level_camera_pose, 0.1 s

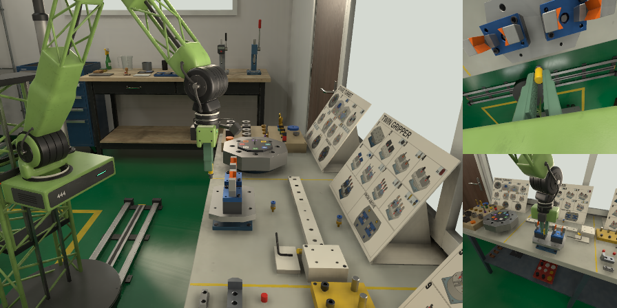R -63 388 903, 0 100 -1, -3 -1 -100, 11. Camera 535, 0 35 94, 100 0 0
R484597476500600499497499400011

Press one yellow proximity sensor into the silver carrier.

R490585478500600499497499400007
